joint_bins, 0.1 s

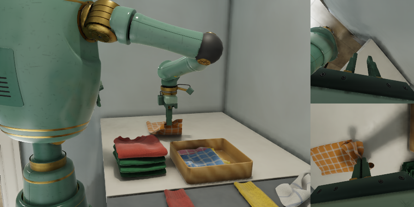R joints 61 69 -87 120 86 -83 -46, 354 -315 874, 5 1 -100, -81 -59 -4, 3. L joints 11 3 -34 121 49 -140 -21, 374 88 887, 30 0 -95, 91 -30 29, 30. Torso joints 380. Base. Camera -654 -786 1222, 86 46 -24, 47 -88 1

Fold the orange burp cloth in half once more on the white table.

127 129 129 128 128 131 125 10 128 128 128 128 128 128 128 69 128 128 128 128
